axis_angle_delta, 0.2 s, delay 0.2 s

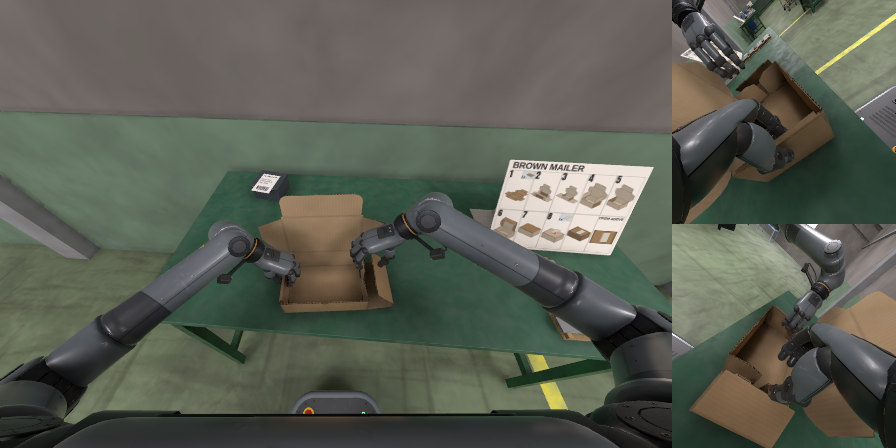R 450 -96 136, 0 8 -100, -3 100 8, 41, tips 17 18 124, 26 75 125, 6 75 125, -15 76 121. L 436 149 59, 0 0 -100, -1 100 0, 3, tips 17 -37 123, 24 -57 124, 6 -57 124, -13 -57 120. Base. Head 0 49. Camera 126 -1 667, 66 0 -75, 0 -100 0

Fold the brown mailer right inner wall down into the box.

right position: 0.1 -0.4 0.0; rotation: 0.98 0.20 0.07 1.8; gripper: 5.1; thumb: 0.0 -0.8 0.0; index: 0.1 0.8 0.0; middle: 0.0 0.8 0.0; ring: -0.1 0.8 0.0
left position: -0.1 0.2 -0.7; rotation: 0.25 0.94 0.25 0.5; gripper: 0.0; thumb: 0.4 -2.7 -1.2; index: -0.1 1.5 -0.6; middle: 0.0 0.8 -0.3; ring: 0.0 0.2 -0.1
base: 0.0 0.0 0.0
head: -0.2 0.1
